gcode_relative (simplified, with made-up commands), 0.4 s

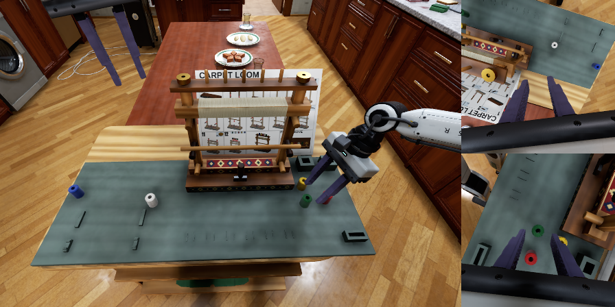R 472 -241 86, -9 30 -95, 96 29 0, 52. L 553 205 393, 2 -6 -100, -45 89 -7, 38. Base. Head 0 49. Camera 148 0 612, 66 0 -75, 0 -100 0

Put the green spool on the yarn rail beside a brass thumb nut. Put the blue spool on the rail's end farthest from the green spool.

T2 G91 G1 X-15.5 Y81.6 Z-62.9 A-3.5 B1.5 C27.2 S45.8
